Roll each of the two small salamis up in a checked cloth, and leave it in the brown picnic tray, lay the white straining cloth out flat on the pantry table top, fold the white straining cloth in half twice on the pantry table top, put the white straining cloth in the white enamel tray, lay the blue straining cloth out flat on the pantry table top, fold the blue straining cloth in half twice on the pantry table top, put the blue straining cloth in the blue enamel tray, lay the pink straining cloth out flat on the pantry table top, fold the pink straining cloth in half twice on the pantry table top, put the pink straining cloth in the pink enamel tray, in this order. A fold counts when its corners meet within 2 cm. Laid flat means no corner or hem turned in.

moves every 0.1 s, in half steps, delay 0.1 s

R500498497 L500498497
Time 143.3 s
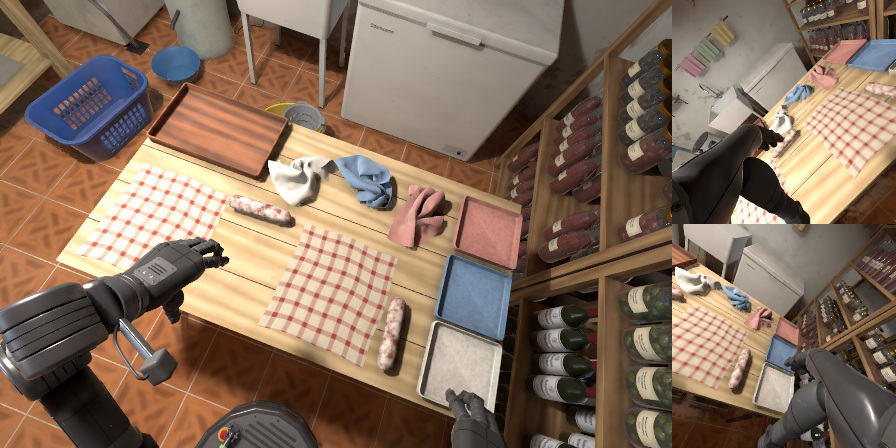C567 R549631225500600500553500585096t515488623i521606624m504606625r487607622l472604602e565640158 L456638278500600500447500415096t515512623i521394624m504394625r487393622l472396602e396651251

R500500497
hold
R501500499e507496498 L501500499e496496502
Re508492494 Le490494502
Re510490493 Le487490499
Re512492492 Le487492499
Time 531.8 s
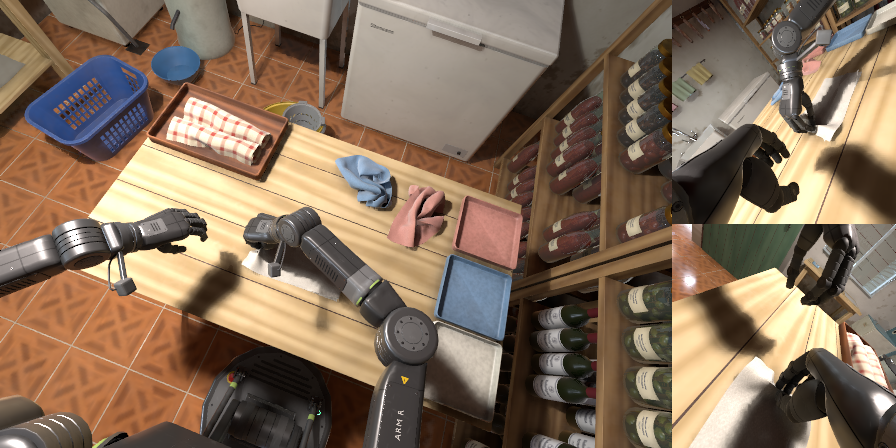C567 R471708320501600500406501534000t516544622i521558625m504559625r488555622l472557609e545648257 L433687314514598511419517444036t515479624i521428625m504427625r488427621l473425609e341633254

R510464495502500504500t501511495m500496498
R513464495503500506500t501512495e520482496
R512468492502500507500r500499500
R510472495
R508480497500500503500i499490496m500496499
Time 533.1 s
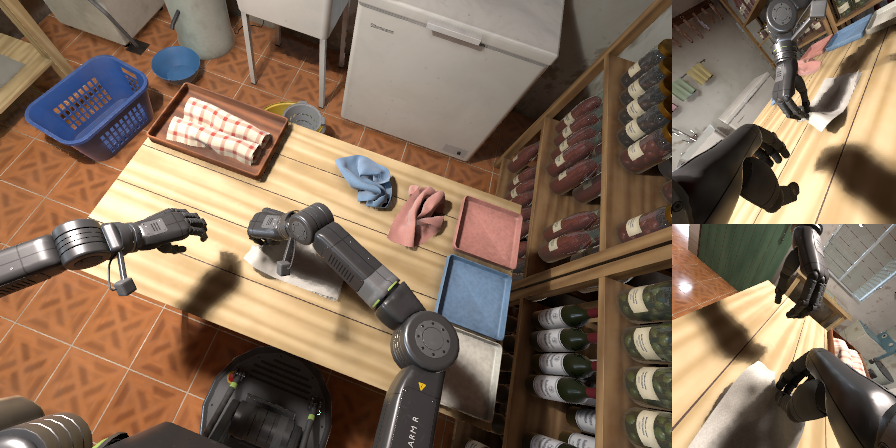C567 R474698319495600501406495534000t515543622i520558625m504558625r488553622l473555609e552644255 L433687314514598511419517444036t515479624i521428625m504427625r488427621l473425609e341633254

R508490494503500506500
R518484492505500510500
R529478489505500515500r500499500
R536472487508500521500
R539472487508500524500
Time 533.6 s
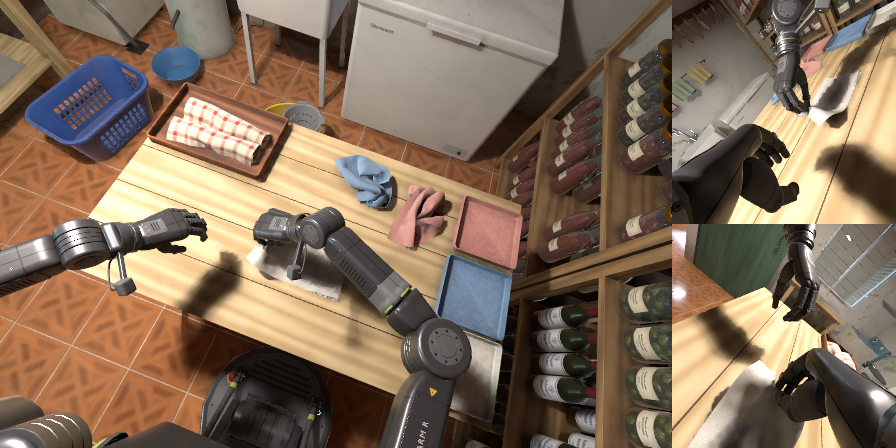C567 R478695318487599505407486534000t516543622i521558625m504558625r488553622l473555609e557645253 L433687314514598511419517444036t515479624i521428625m504427625r488427621l473425609e341633254

R540476486508500524500
R540482486508500524500
R540488486508500527500
R540494486508500527500e537542457
R540496486508500527500e531542458
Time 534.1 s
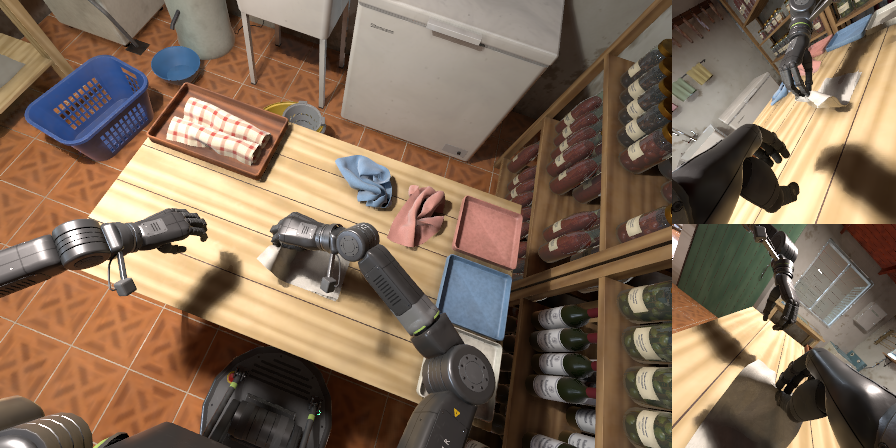C567 R487690315466593512412464532000t516544622i521558625m504558625r488552622l473555609e569654242 L433687314514598511419517444036t515479624i521428625m504427625r488427621l473425609e341633254

R542496487511500526500
R543498486511500526500
R543502486509500525500
R543506486508500524500
R543510486507500522500
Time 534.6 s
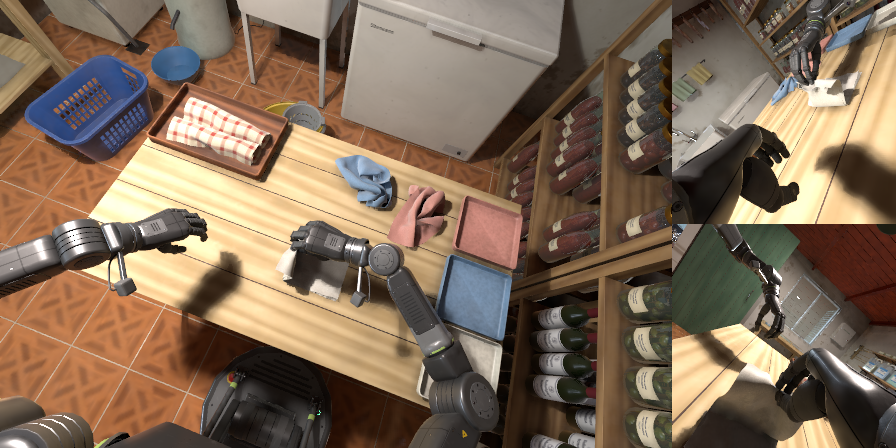C567 R497690312446582520423442528000t516544622i521558625m504558625r488552622l473555609e576666231 L433687314514598511419517444036t515479624i521428625m504427625r488427621l473425609e341633254

R543514486506500520500
R546516485506500520500
R545516487506500520500e500528470
R536512487505500515500
R524508492505500510500
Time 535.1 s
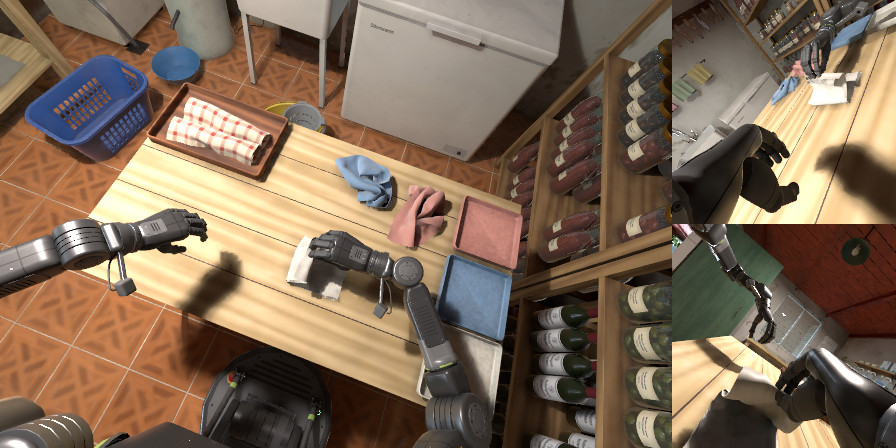C567 R507693309433570525435428524000t516544622i521558625m504558625r488552622l473555609e576676221 L433687314514598511419517444036t515479624i521428625m504427625r488427621l473425609e341633254

R513504495
R506500497500498503500
R501498499
hold
hold
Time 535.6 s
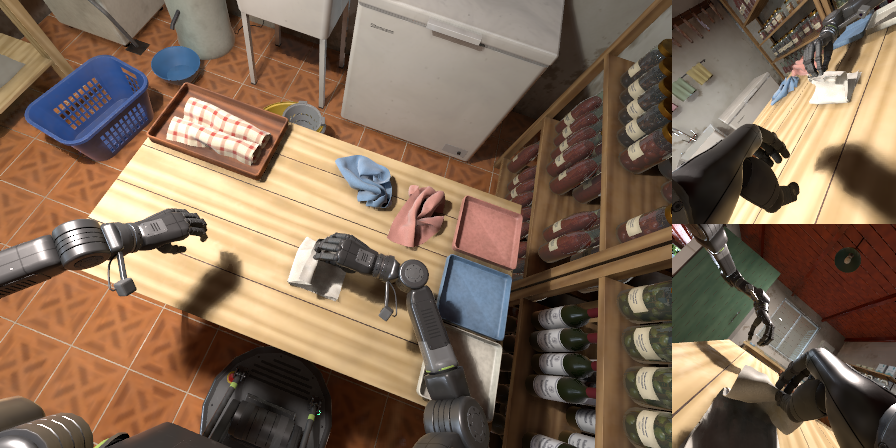C567 R509694308430567525437426523000t516544622i521558625m504558625r488552622l473555609e576678219 L433687314514598511419517444036t515479624i521428625m504427625r488427621l473425609e341633254

hold
R508500497501500501500
R515504492
R522508491502500504500
R526508489502500507500
R528510490502500507500
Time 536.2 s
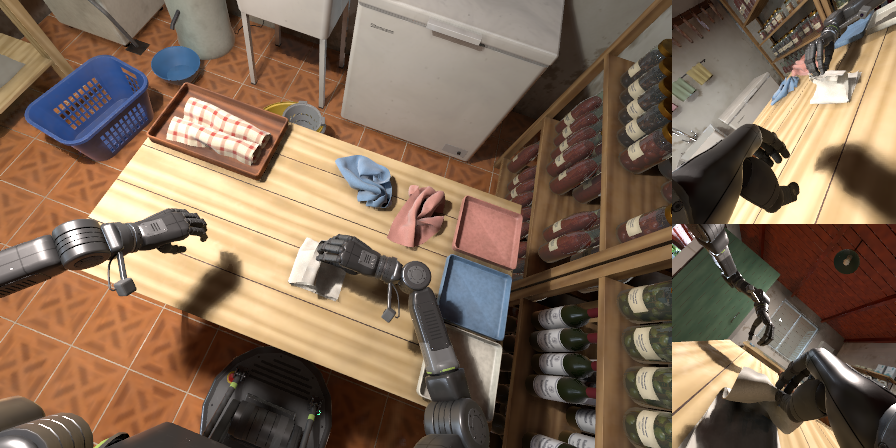C567 R512695308429566525438425522000t516544622i521558625m504558625r488552622l473555609e576679218 L433687314514598511419517444036t515479624i521428625m504427625r488427621l473425609e341633254

R528510490502500507500
R522508493
R515506495
R508500497501500501500
hold
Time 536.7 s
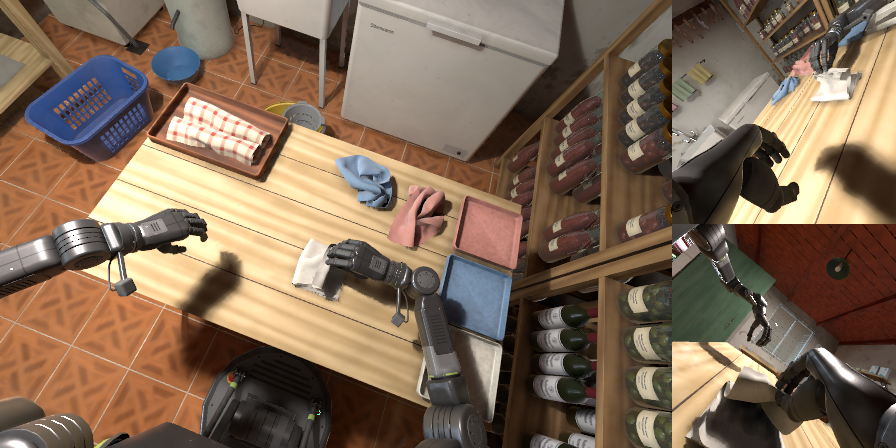C567 R517697306426562526442422521000t516544622i521558625m504558625r488552622l473555609e576681216 L433687314514598511419517444036t515479624i521428625m504427625r488427621l473425609e341633254

hold
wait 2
R499500499t501510496i499491497m501497498r500502500l499501500
R497500500t500497500i499500499m500504500r499510500l499508501
Rt499483502i500510500m500512500r500514500l499515501
Rt499478502i500514500m500513500r500517500l500516500
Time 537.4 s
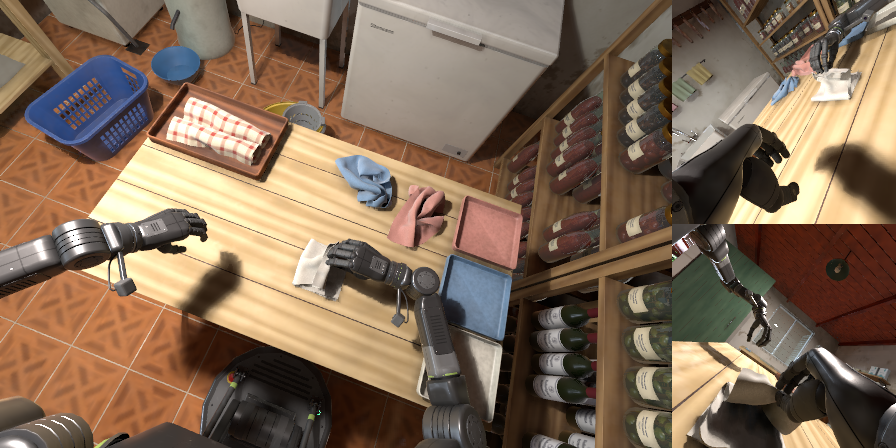C567 R517697306426562527442421521000t516543622i521558625m504559625r488555622l472557609e576681216 L433687314514598511419517444036t515479624i521428625m504427625r488427621l473425609e341633254

Rt500480502m500510500r500512500l501509500
Rt500490501r500507500l501507499
hold
hold
R507494495500500497500
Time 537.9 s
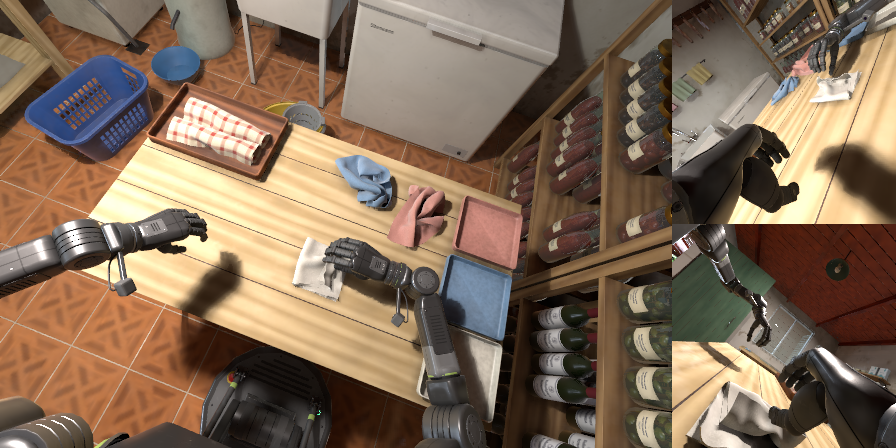C567 R517698306426562527442421521036t515521625i521572625m504572625r487572622l473574609e576681216 L433687314514598511419517444036t515479624i521428625m504427625r488427621l473425609e341633254

R515488492498500496500
R522482491497500492500
R525480491497500489500
R521476492495502485500e531464490
R512474492492506482500
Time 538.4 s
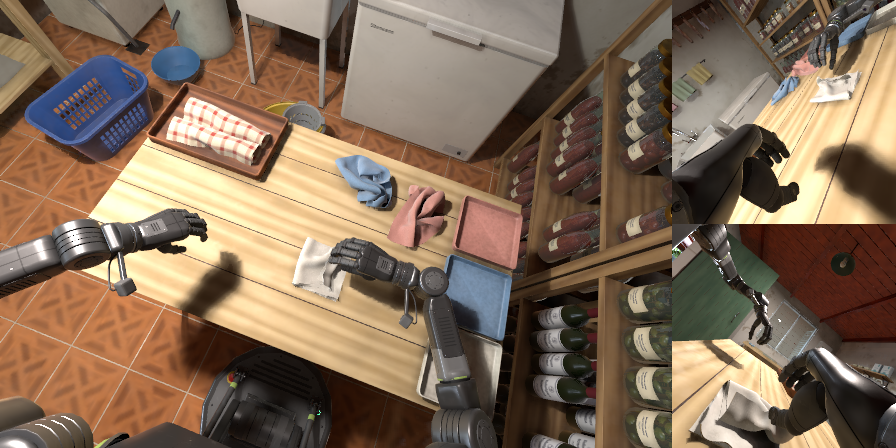C567 R521694305430567525437426523036t515521625i521572625m504572625r488573622l473575609e579678215 L433687314514598511419517444036t515479624i521428625m504427625r488427621l473425609e341633254

R510470495491508478500
R507470495489508476500
R507470495491506475500
R506472497491506475500
R504476498492506482500
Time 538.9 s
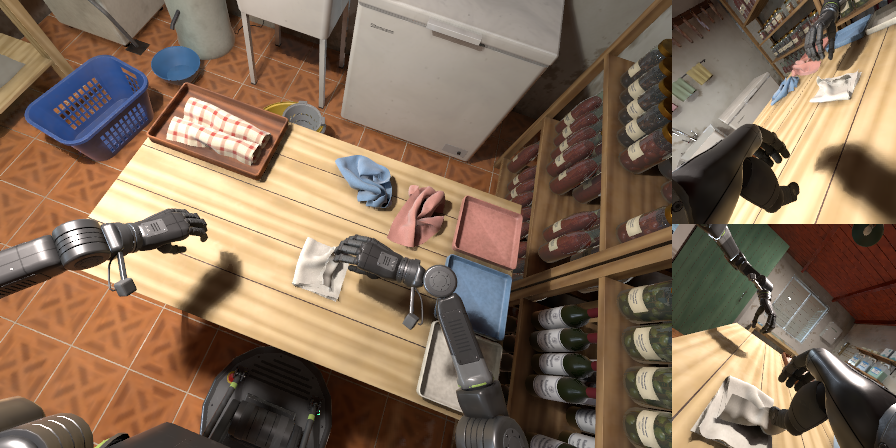C567 R524688304447582523425443533036t515521625i521572625m504572625r488573622l473575609e587667213 L433687314514598511419517444036t515479624i521428625m504427625r488427621l473425609e341633254

R503484497495504487500
R503492497497502494500
hold
R501500499500500500500
hold
hold
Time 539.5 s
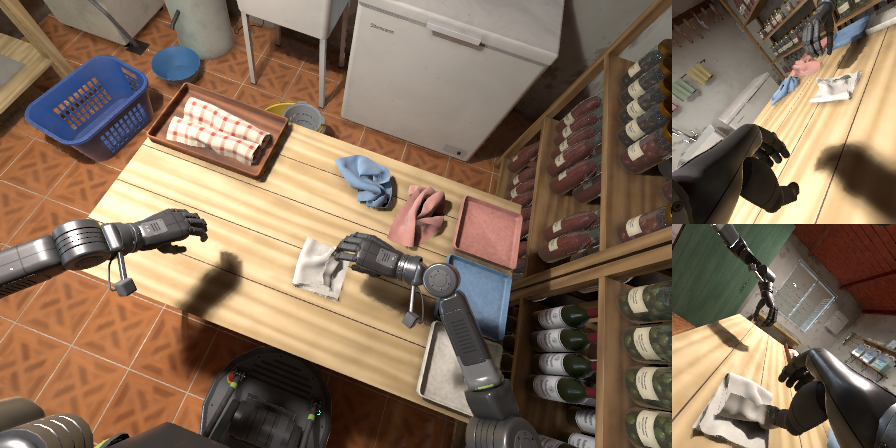C567 R525686303455587521422450537036t515521625i521572625m504572625r488573622l473575609e589661214 L433687314514598511419517444036t515479624i521428625m504427625r488427621l473425609e341633254

R494500500497498492500t500495500i500505500m500505500r500505500l500505500
R489502503494498483500t500490500i500511500m500511500r500511500l500509500
R483504506491498475500t500485500i500515500m500516500r500515500l500512500
R482508508488496472500t500488500i500512500r500513500l501509500e492458541
R481508509487496469500i500507500m500507500
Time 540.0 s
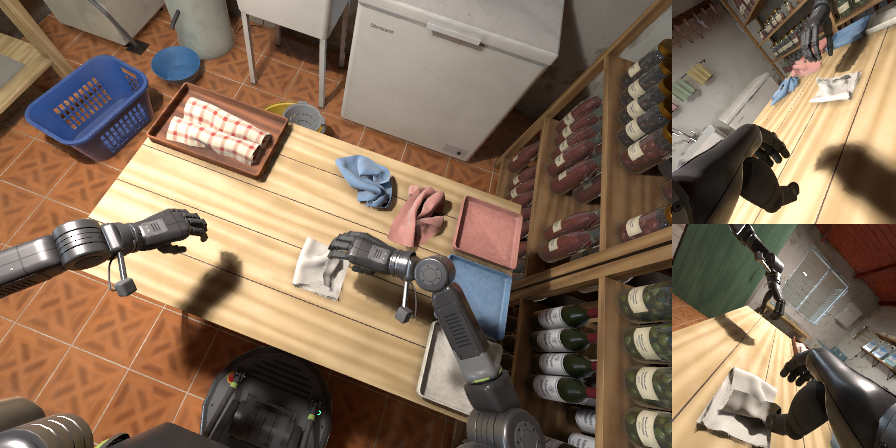C567 R523687304463591517417460537055t515512625i521582625m504582625r487583622l472584609e589658218 L433687314514598511419517444036t515479624i521428625m504427625r488427621l473425609e341633254

R481508509487496467500
R479508508487496467500l499503499
R481508509486496468500l499503499
R481508509487496469500
R481508509489496468500
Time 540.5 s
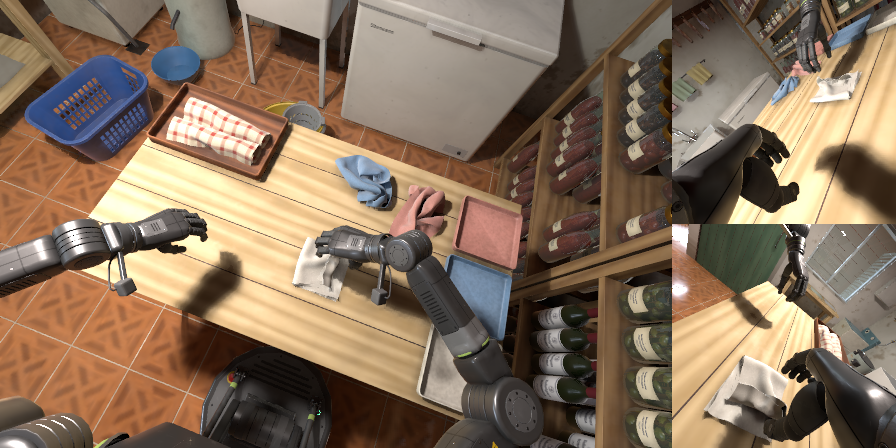C567 R518690307493600503407492537069t515505625i521589625m504589625r487590622l472591608e583648230 L433687314514598511419517444036t515479624i521428625m504427625r488427621l473425609e341633254

R479508508489496468500
R480510506487496469500
R485518505489498474500
R489528503492498479500
R496542502497498486500e478502518
